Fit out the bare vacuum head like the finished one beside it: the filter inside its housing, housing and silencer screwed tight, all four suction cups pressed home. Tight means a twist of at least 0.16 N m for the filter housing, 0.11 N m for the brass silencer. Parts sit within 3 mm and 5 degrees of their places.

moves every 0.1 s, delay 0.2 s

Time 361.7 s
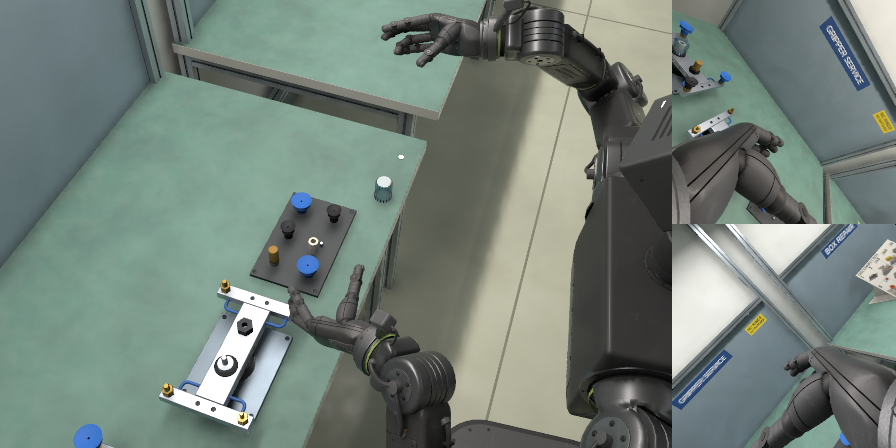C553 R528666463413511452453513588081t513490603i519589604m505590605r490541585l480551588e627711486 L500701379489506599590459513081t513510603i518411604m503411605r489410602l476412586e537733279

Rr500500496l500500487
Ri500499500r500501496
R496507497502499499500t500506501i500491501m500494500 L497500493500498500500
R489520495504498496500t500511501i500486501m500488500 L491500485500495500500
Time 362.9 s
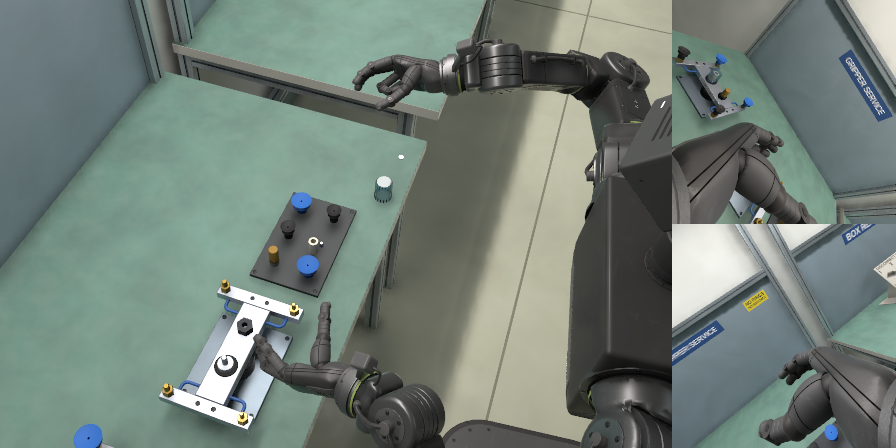C553 R514691458421532448447506585049t513509605i520570605m505571605r492534555l482533550e624701490 L488701358468506594585459532081t513510603i518411604m503411605r489410602l476412586e546728264

R468557489512494488500r500500501l500500501e443404502 L491499473500492500500
R468557488511494488500e435435497
R469554487510494489500e434466494
R472548487509494490500
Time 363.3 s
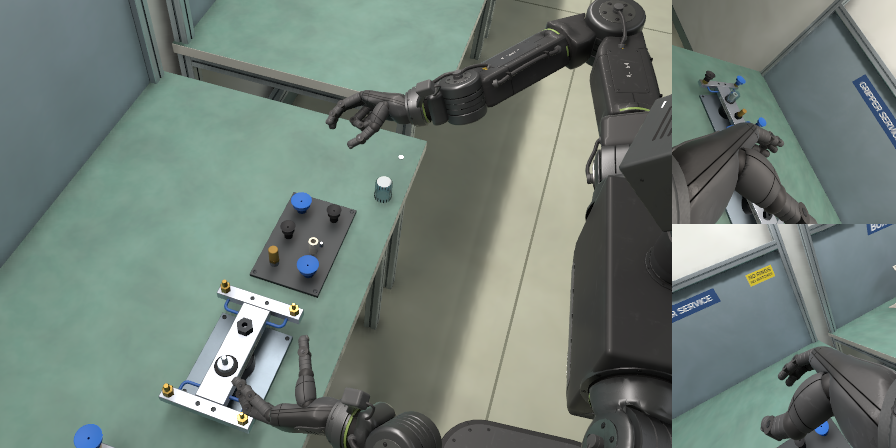C553 R504709455428548449443502582049t513509605i520570605m505570605r492534556l482533550e611672492 L483701346457506590581459542081t513510603i518411604m503411605r489410602l476412586e550725258

R480535490
R489519493504497496500
L502499499
hold
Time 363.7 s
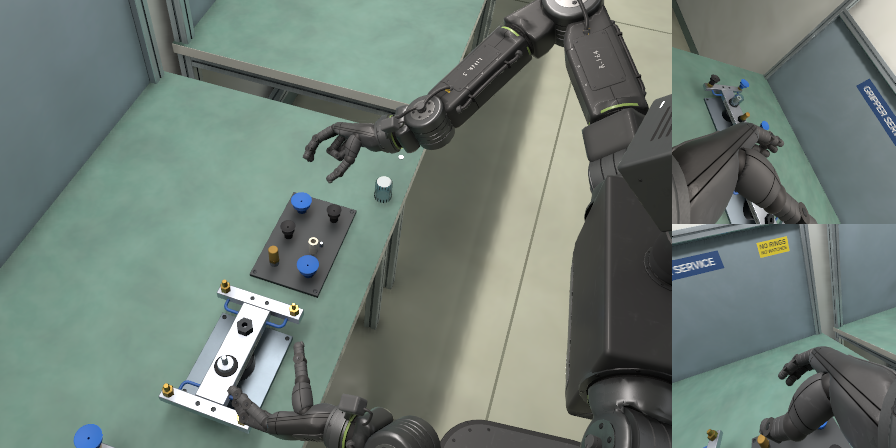C553 R495724451436559450438500579050t513508604i520570605m505570605r492534556l482533550e595668490 L483701345456507589580459543081t513510603i518411604m503411605r489410602l476412586e550725258

R500500499
hold
Rt500502500
R500505500503494496500t500506500i500495500m500495500
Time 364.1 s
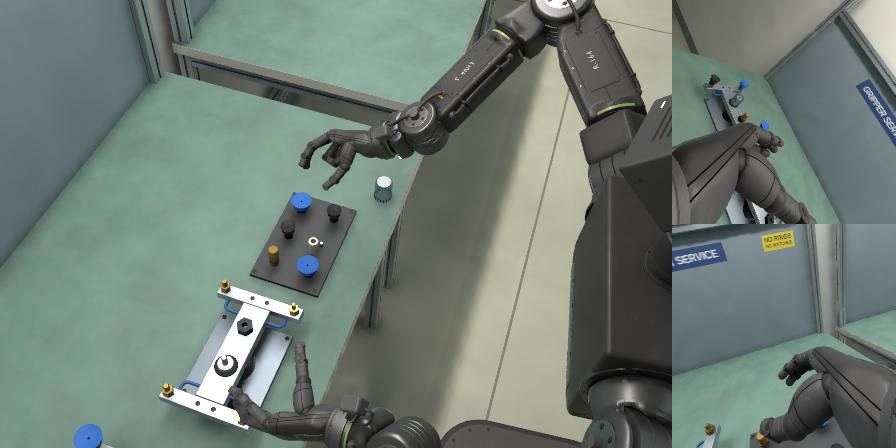C553 R495725451437560450438500578050t513508604i520570605m505570605r492534556l482533550e594668489 L483701345456507589581459543081t513510603i518411604m503411605r489410602l476412586e551725258

R499515499508483491500
R498525499515473486500t500505500i500495500m500495500
R497531499520465484500t500501500i500499500m500499500
R497534499523462484500t500512498i500494499m500494499r500500499l500500499
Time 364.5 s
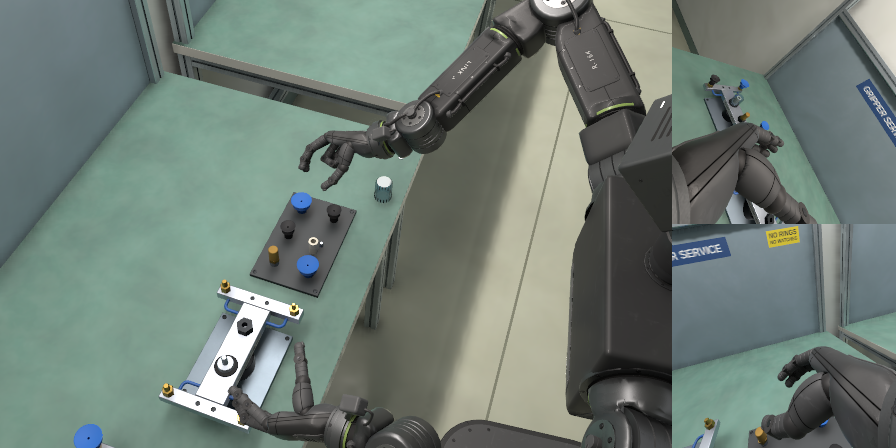C553 R494728451446566448431500572040t513513605i520566605m505566605r492534556l482533550e592664488 L483701345456507589581459543081t513510603i518411604m503411605r489410602l476412586e551725258

R498535499526460485500t500501500i500498500m500497500r500500499l501500500
R498536498528460488500t500510498i500494499m500495499l500500499
R499536496529459491500t500496501i500501501m500501501r500500501l500500501
R499537495530459494500
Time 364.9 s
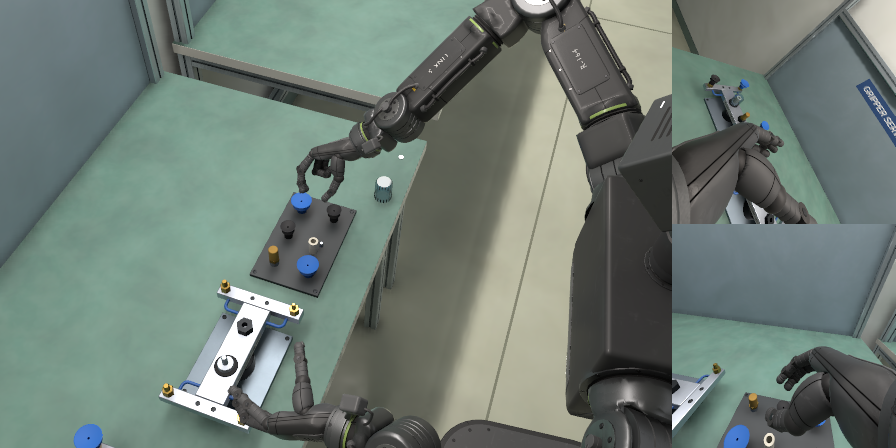C553 R494740450479585452407499537030t513519604i520562605m505562605r492534555l482533550e578656480 L483701345456507589580459543081t513510603i518411604m503411605r489410602l476412586e551725258

R500538495530460497500
R501537495529462500500
R501534495526465503500l500500499
R502525496520473504500
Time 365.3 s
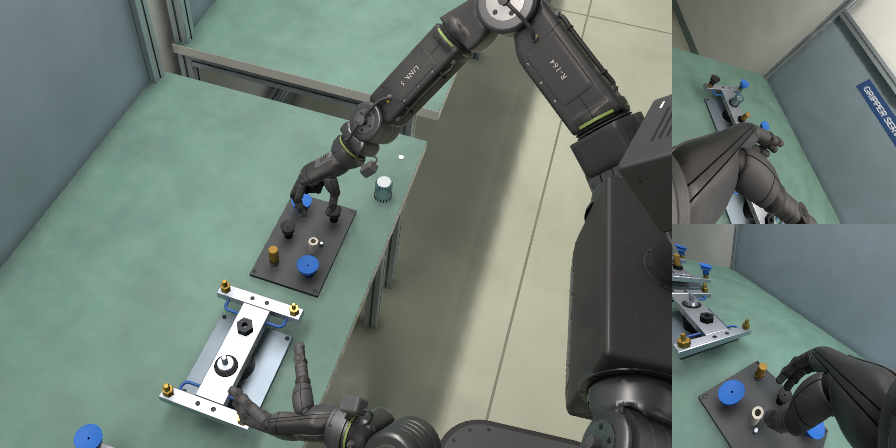C553 R494752450501598478400499493034t513517605i520563606m505563606r492534556l482533551e566657473 L483701345456507589580459543081t513510603i518411604m503411605r489410602l476412586e551725258

R501515498
hold
hold
R501500499500499500500
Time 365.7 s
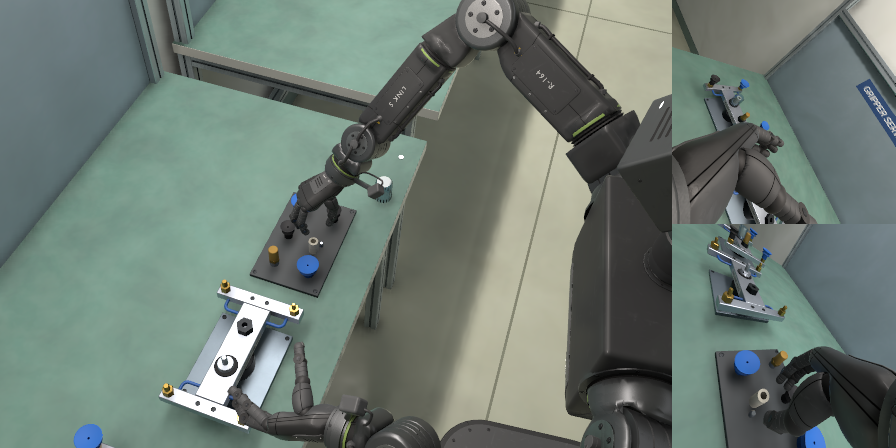C553 R494760449500600499406500466034t513516605i520563606m505563606r492534556l482533550e562660471 L483701345456507589580459543081t513510603i518411604m503411605r489410602l476412586e551725258

hold
hold
R501497500
R502486500
R502473500
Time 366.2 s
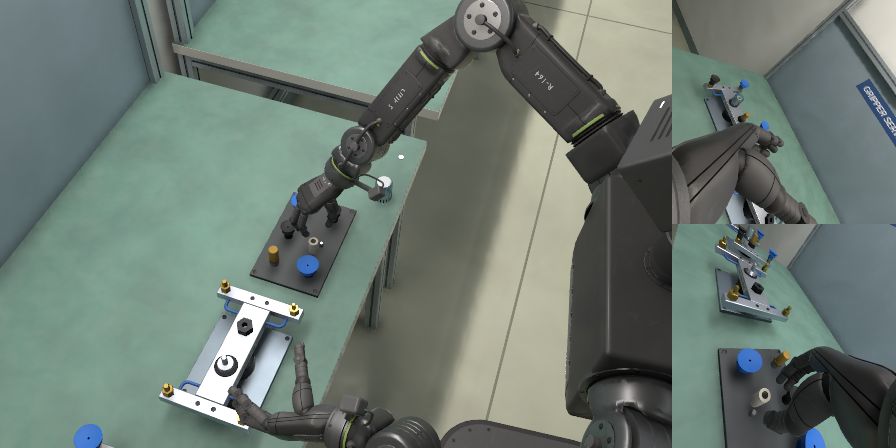C553 R494761449500600500407500464034t513516605i520563606m505563606r492534556l482533550e562660471 L483701345456507589581459543081t513510603i518411604m503411605r489410602l476412586e551725258

R501465500
R501464500
R501474500
hold
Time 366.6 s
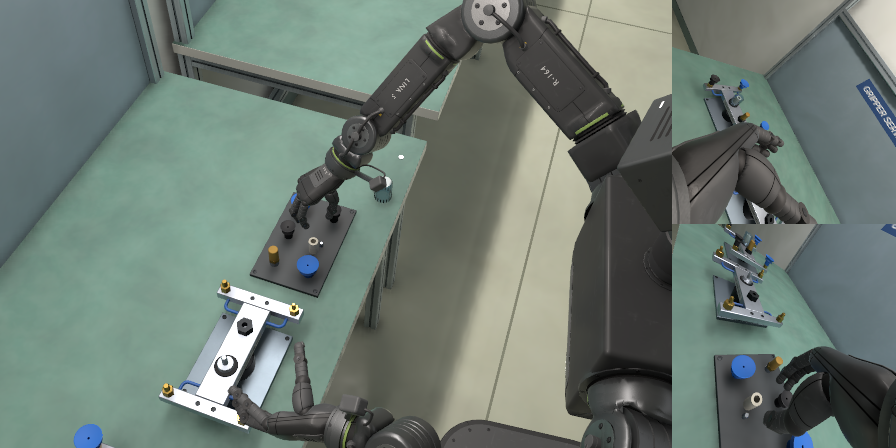C553 R494752449500600500407500464034t513516605i520563606m505563606r492534556l482533550e565653470 L483701345456506589581459543081t513510603i518411604m503411605r489410602l476412586e551725258

hold
R501498500
hold
hold
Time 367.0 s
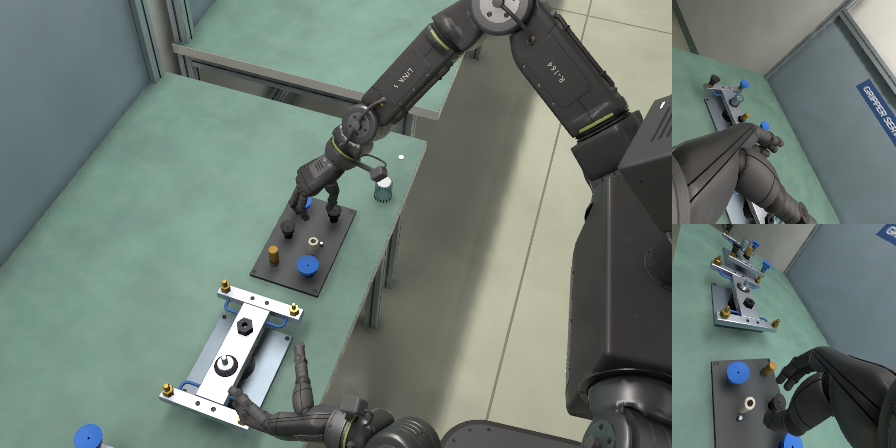C553 R494748449500600500407500464034t513516605i520563606m505563606r492534556l482533550e565650469 L483701345456507589581459543081t513510603i518411604m503411605r489410602l476412586e551725258

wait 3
R501499500
hold
hold
R502498500
R503496505501501501500
R504492514501503502500
R507487525502506503500
R512481537502509504500
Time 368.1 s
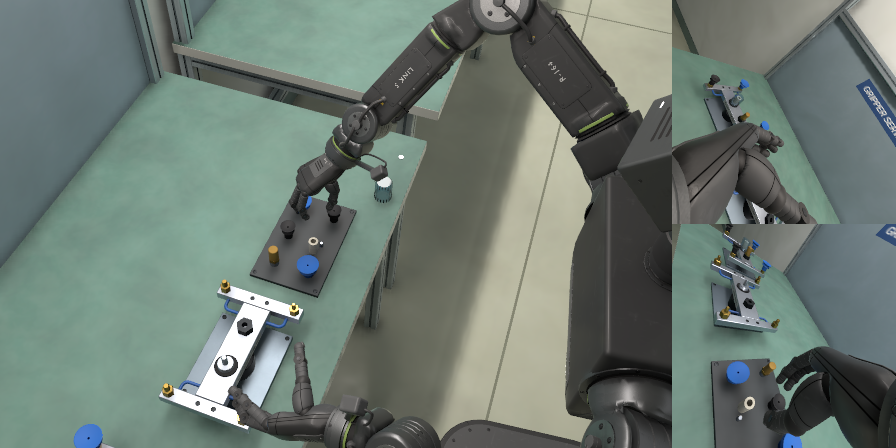C553 R495748450500600500406500465034t513516605i520563606m505563606r492534556l482533550e567649469 L483701345456507589581459543081t513510603i518411604m503411605r489410602l476412586e551725258

R517476548502511505500
R523472557502514506500
R530471562501516508500
R537472562499518509500
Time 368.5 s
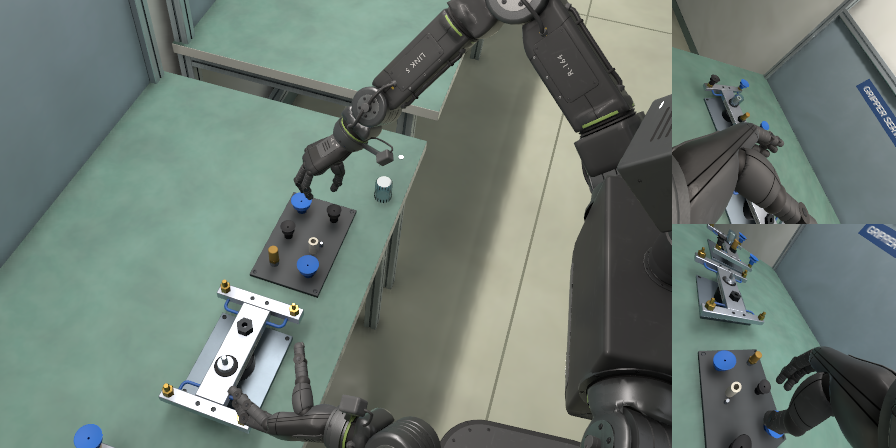C553 R498742462495600502404496474034t513516605i520563606m505563606r492534556l482533550e576646473 L483701345456506589581459543081t513510603i518411604m503411605r489410602l476412586e551725258

R543475560497520509500
R548482553494521510500
R549491543491520510500
R547501530487520511500
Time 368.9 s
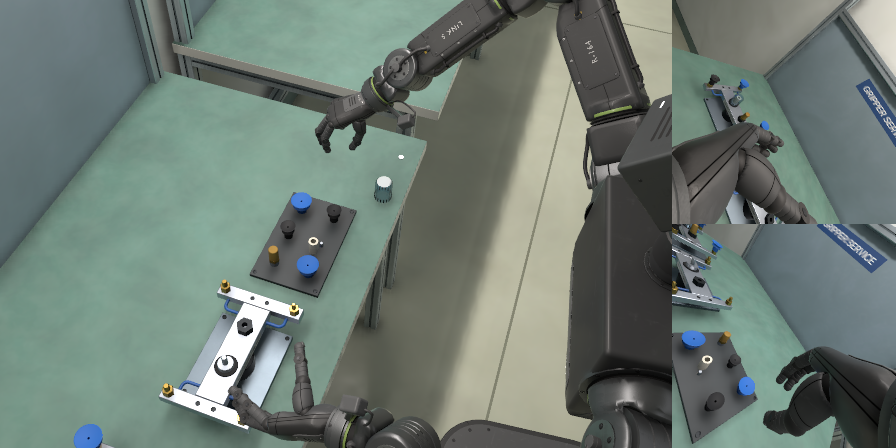C553 R508733482486599502401486493034t513516605i520563606m505563606r492534556l482533550e596645480 L483701345456506589581459543081t513510603i518411604m503411605r489410602l476412586e551725258

R540510520483521512500
R530516515480526513500
R519522513476533514500
R508526509473538514500
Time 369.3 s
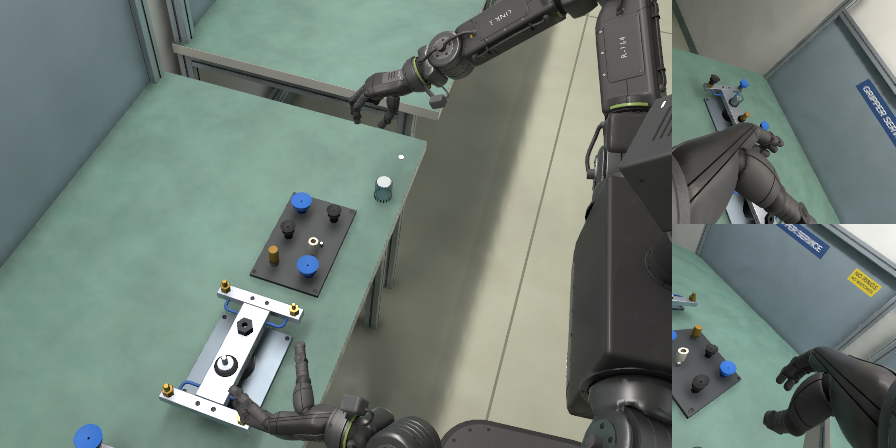C553 R522733493473596492405475519034t513516605i520563606m505563606r492534556l482533550e618655486 L483701345456507589581459543081t513510603i518411604m503411605r489410602l476412586e551725258

R498530500471539513500e520564511
R487532488470536511500e505564510
R478531474471531509500e491562509 Le499502501
R470528463473526507500
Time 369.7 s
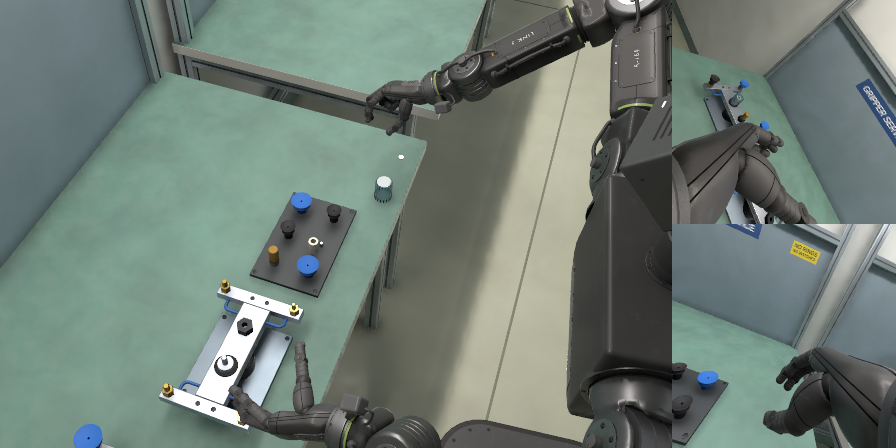C553 R524740495454586480425474561034t513516605i520563606m505563606r492534556l482533550e626674490 L483701345456507589581459543081t513510603i518411604m503411605r489410602l476412586e550725258

R464521454476522505500e467548506 Le501501501
R462514449479518503500e459538505
R461506447483514502500e452527503
R464499448488511501500e449517501
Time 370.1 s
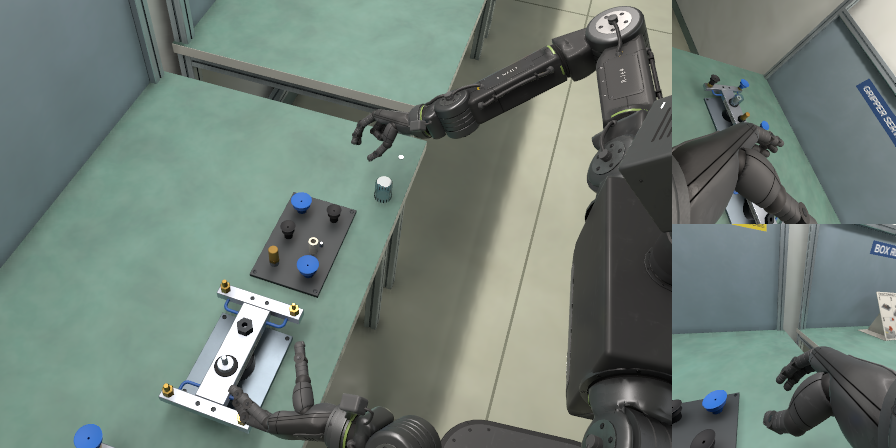C553 R514749484441575470448492585034t513516605i520563606m505563606r492534556l482533550e618691492 L483701345456507589580459543081t513510603i518411604m503411605r489410602l476412586e550726258

R468493451492508500500e448506499
R473487456496506500500e452498498
R477484463499505501500e456492497
R482483470501504501500e461488496
